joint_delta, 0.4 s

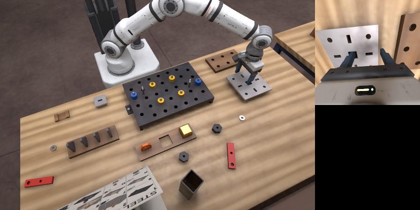R joints -51 45 68 0 67 -39, 476 519 812, 0 0 -100, -100 0 0, 77. Torso joints 318. Base. Camera 909 -76 1522, -53 17 -83, 38 92 -5

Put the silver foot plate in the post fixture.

R500501500500499500460
